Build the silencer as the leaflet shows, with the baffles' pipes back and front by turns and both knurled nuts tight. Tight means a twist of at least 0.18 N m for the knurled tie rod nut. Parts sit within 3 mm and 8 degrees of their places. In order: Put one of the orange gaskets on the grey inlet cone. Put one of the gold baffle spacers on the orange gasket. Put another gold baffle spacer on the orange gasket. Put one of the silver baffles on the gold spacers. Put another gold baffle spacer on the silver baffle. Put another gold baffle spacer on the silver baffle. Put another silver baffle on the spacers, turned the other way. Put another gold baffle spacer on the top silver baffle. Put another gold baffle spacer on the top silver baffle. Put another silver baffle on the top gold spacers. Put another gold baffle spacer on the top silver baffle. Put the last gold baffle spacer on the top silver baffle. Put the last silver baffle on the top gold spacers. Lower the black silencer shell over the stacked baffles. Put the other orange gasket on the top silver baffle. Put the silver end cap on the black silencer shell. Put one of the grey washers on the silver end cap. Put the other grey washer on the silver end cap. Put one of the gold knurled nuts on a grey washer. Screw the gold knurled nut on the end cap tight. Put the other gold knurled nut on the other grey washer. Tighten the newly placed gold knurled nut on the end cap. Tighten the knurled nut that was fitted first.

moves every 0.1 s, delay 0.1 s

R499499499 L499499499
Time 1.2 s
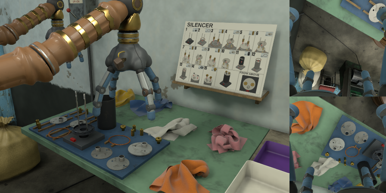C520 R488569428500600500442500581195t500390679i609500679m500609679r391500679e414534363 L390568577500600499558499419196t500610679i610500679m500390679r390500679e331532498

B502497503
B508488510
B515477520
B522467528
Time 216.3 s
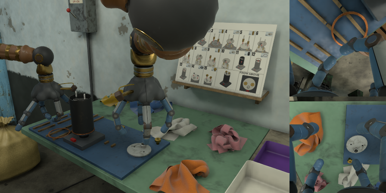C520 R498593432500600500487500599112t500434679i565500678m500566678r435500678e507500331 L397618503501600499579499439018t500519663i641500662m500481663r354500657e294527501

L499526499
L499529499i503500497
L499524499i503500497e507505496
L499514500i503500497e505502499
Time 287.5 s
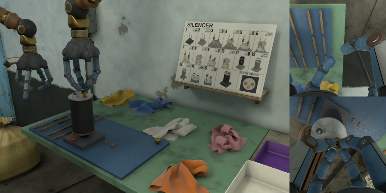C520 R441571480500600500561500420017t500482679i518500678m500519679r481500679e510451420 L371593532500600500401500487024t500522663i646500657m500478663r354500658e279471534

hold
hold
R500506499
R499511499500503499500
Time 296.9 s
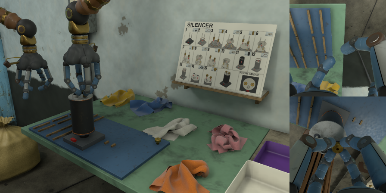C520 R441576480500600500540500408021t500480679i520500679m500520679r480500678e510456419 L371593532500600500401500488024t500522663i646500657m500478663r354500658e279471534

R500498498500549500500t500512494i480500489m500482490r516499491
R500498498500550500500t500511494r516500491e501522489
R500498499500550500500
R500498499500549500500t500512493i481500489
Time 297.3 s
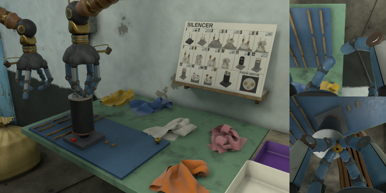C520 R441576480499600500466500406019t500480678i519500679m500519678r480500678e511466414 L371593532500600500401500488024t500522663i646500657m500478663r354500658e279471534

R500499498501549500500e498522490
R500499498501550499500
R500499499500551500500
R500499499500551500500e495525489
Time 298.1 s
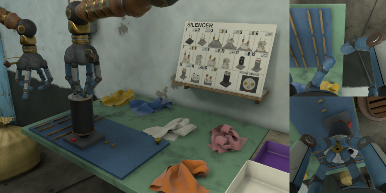C520 R441576480500600500405500531020t500480678i519500679m500520679r480501678e508488402 L371593532500600500401500488024t500522663i646500657m500478663r354500658e279471534

R501499499500551499500
R501499499501552500500
R501499498501553500500e485529488
R500499498500554500500i479503488m496481489r517496490
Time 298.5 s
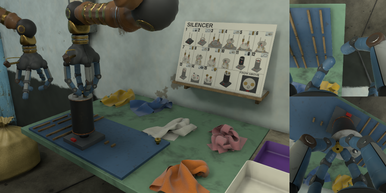C520 R441576480500600500454500589020t500480678i520498679m502519679r480503678e503501397 L371593532500600500401500487024t500522663i646500657m500478663r354500658e279471534

R500499499500554499500i481502489m497483490r516497491
R500499499500554499500
R500499498500555500500e475530490
R499499498501556500500i480506488m494483490r515495491
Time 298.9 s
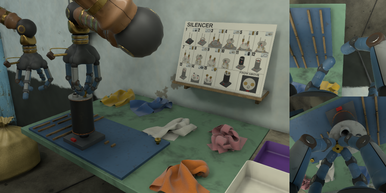C520 R441576480500600499534501594018t500481678i519496679m505518678r482504677e494515391 L371593532500600500401500488024t500522663i646500657m500478663r354500658e279471534

R499499499501556499500t500510495i482507490m492485492r512493493
R500499499500557499500t500509496i486509493m491488494r510491495e466529494
R500498498500558499500t500509495i487512493m489487493r511488494
R500498498500557499500t500511494i485513491m489486492r514487492e463525496
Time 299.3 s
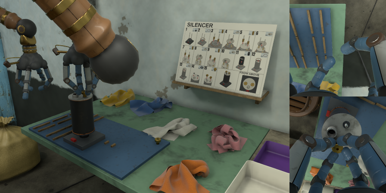C520 R441576480499600499588501547018t500480678i518493678m507518678r481508677e480529386 L371593532500600500401500487024t500522663i646500657m500478663r354500658e279471534

R500499497500544499500t500511494i484511491m491486492r516489491
R500500497500522499500t500512493m489485491r517487490
Ri483512490r517486490
Ri483514490m486484491r517484490
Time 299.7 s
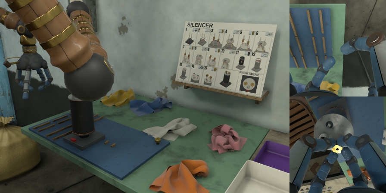C520 R441576481499600499597501477017t500481678i517494678m507517677r481508677e468537385 L371593532500600500401500487024t500522663i646500657m500478663r354500658e279471534

hold
Rt500507497i491504496m496492496r509495496
Rt500501500i500499500m500499500r501500500
Rt500499500i501500500m500501500r499500500
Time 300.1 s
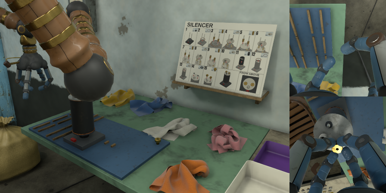C520 R441576481500600499597500476018t500480678i517493678m508518677r481508677e468537385 L371593532500600500401500488024t500522663i646500657m500478663r354500658e279471534

Rt500499500i501501500m498502500r498499500
Rt500498499i501502499m498502499r497499500
Rt500497500i503502500m498504500r496499500
Ri504503500m497503501r497497501
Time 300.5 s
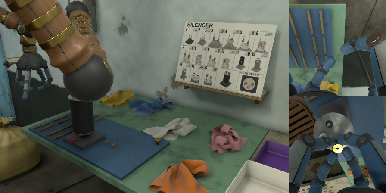C520 R441576480500600499597500475022t500478678i521493679m508520678r479508678e468537384 L371593532500600500401500488024t500522663i646500657m500478663r354500658e279471534

Ri503504500m496503501r498496501
R499497498t500498501i503504500m496502501r499496501e506497503
R499494498t500498501m497502500r499497500e511494504
R500493498500492500500i501502500m498501500r499497500e521486506
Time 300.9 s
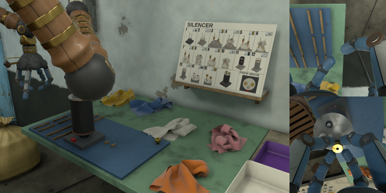C520 R441575480500600499597500475027t500477678i524497678m503524678r476504678e469537385 L371593532500600500401500488024t500522663i646500657m500478663r354500658e279471534

R500496498500479500500m498501500e528481506
R501499498500469501500t500499500i500501500r499498500e527480506
R501499499500463501500i500501500
R501499499500458501500m499501500e527476508
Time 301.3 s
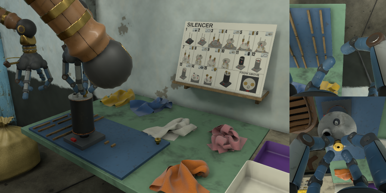C520 R441574480500600499600500510030t500475679i525499679m501525678r475501678e478530387 L371593532500600500401500487024t500522663i646500657m500478663r354500658e279471534

R500499499500455501500
R501499499500455500500
R500499499500456500500e525473511
R500499498500457501500
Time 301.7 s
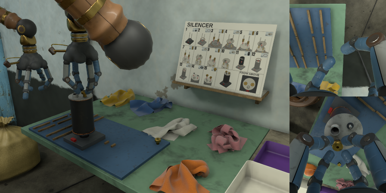C520 R441574480501600500571499570031t500475679i525499679m500525678r475501678e490520390 L371593532500600500401500488024t500522663i646500657m500478663r354500658e279471534

R501501498500471501500
R501504498500489501500
R500504498500498501500
R500503498
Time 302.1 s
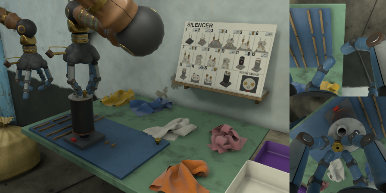C520 R441575480501600500543500590031t500475679i525499679m500525678r475501678e496513392 L371593532500600500401500487024t500522663i646500657m500478663r354500658e279471534

hold
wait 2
Rt500504500i496501500m500497500r503499500
Rt500505500m500496500r504499500
Rt500505500i496500500
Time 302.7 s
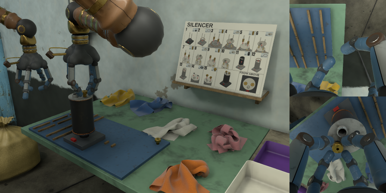C520 R441576480500600500543500590030t500475679i524500679m500525678r475500678e496513392 L371593532500600500401500488024t500522663i646500657m500478663r354500658e279471534

Rt500505500i495500500m500496500r504500500
Rt500500499i495500500m500496500r504500500
Rt500503499i497500499m500497499r502500499
Rt500512493i484500490m500484491r516500491
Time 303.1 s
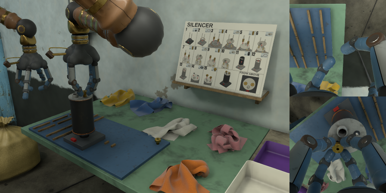C520 R441576480500600500543500590023t500479679i521500680m500522679r478500679e496513392 L371593532500600500401500488024t500522663i646500657m500478663r354500658e279471534

Rt500522488i472500481m500472482r528500482
Rt500525484i466500476m500467477r533500477
hold
Rt500522486i469499479m500469479r531500480
R501499499r530500480
R501499499500504500500t500523485i467499477m500468478r532500478
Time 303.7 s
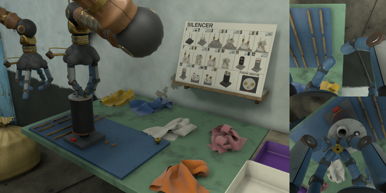C520 R441576480500600500543500590019t500481678i519501678m500520678r480500678e496513391 L371593532500600500401500487024t500522663i646500657m500478663r354500658e279471534

R501499499500512500500
R501499499500519499500e492508499
R500498499500523499500t500520488i472500482m499473483r526499483
R500499498500524500500t500518490i475502484m496476485r523497486
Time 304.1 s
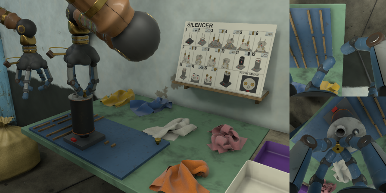C520 R441576480500600499557500582019t500481678i519498678m503520678r481502677e493516391 L371593532500600500401500487024t500522663i646500657m500478663r354500658e279471534

R500499499501523500500t500520488i471504481m494473482r526495483
R501499499501519499500t500522486i468506478m492470479r529493480e492509499
R501499498500511499500t500524485i468508478m491469479r531491479
Ri468510478m490469479r531489479
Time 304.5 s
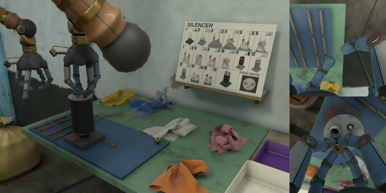C520 R441576480500600499581500559018t500481678i518494678m506519677r481506677e489521389 L371593532500600500401500488024t500522663i646500657m500478663r354500658e279471534

Ri468511478m488469479r530487479
Ri468512478r530486479
Rt500514492i479507488m493480489r519496489
Rt500503499i496501499m499496499r504499499
Rt500499500i501500500m500501500r499500500
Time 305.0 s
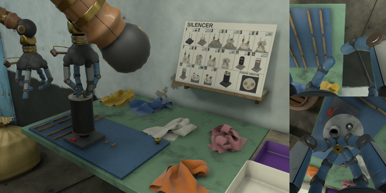C520 R441576480500600499582500557018t500481678i518494678m507519677r481506677e488522389 L371593532500600500401500487024t500522663i646500657m500478663r354500658e279471534

Rt500499500m500501500r499499500
Rt500498499i501501499m499502499r498499499
Rt500498499i502501499m499502499r498499499
Rt500498499i502501499m499503499r497500499
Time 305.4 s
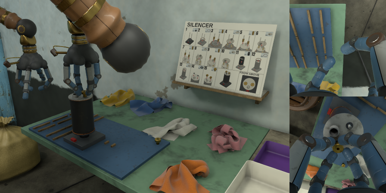C520 R441576480501600499582500557024t500478679i521493678m507521677r479506677e488522389 L371593532500600500401500488024t500522663i646500657m500478663r354500658e279471534

Ri502502499r498500500
Rm500500501r499500501
Ri500501500
Rt500499501i501501501m498499501r500499501
Rt500498501i501503502m496501501r499497501
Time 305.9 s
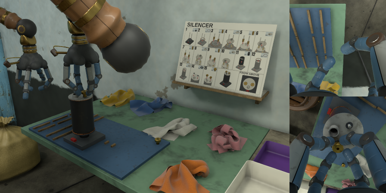C520 R441576480501600499583500556027t500477678i523495677m507523677r477506677e488522389 L371593532500600500401500488024t500522663i646500657m500478663r354500658e279471534

Ri502504501m495502501r498496501
Rm496502501r499496501
hold
R500498499i500501500m498501500r499498500
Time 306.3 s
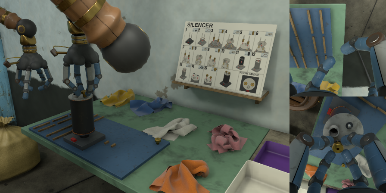C520 R441576480501600499583500556030t500475679i525499678m502524678r476502678e488522389 L371593532500600500401500488024t500522663i646500657m500478663r354500658e279471534

R499494499e505493504
R499493498500493500500e512486506
R500495498500475500500e518479508
R501498498500460501500e522474510
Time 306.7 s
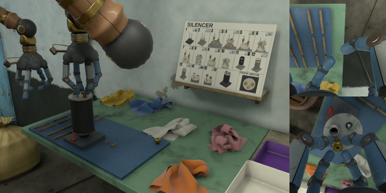C520 R441574480501600499580500560030t500475679i525500678m500525678r475500678e491519390 L371593532500600500401500488024t500522663i646500657m500478663r354500658e279471534

R501499498500455501500
R500499498500454501500
R500499499500454500500e517471512
R500499499500454500500
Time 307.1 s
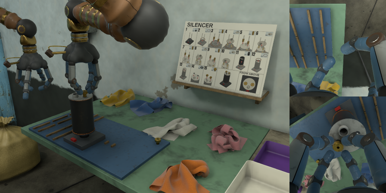C520 R441574480501600500528500596031t500475679i525500678m500525678r475500678e499508394 L371593532500600500401500488024t500522663i646500657m500478663r354500658e279471534

R500499499500455501500
R501500498500455501500e513472512
R501499498500454500500
R500499498500454500500
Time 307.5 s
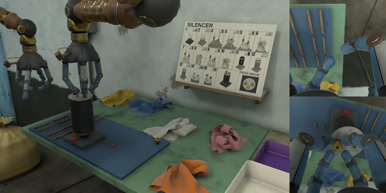C520 R441574480501600500460500591031t500475679i525500678m500525678r475500678e506495399 L371593532500600500401500488024t500522663i646500657m500478663r354500658e279471534

R500499498500455501500
R501500498500462500500e506478511
R500502499500479500500
R499504499
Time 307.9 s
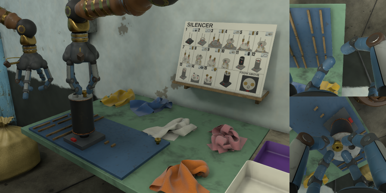C520 R441574480501600501412500548031t500475679i525500678m500525678r475500678e510484404 L371593532500600500401500488024t500522663i646500657m500478663r354500658e279471534

R500503499
hold
R501500498
hold
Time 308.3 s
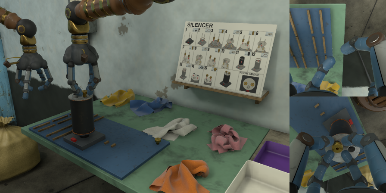C520 R441576480501600501410500543031t500475679i525500678m500525678r475500678e509484405 L371593532500600500401500487024t500522663i646500657m500478663r354500658e279471534

hold
Rt500502500i499500500m500499500r501500500
Rt500505500i496500500m500496500r504500500
Rt500505500
Rt500505500i496500500m500496500r504500500
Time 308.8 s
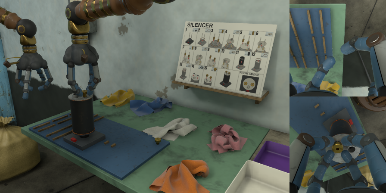C520 R441576480501600501410500543029t500476679i525500678m500525679r475500678e509484404 L371593532500600500401500488024t500522663i646500657m500478663r354500658e279471534

Rt500500499i495500500m500495500r505500500
Rt500499499m501500500r500499500
Rt500510495i488500493m500487493r513500493
Rt500522488i473500482m500472482r528500482
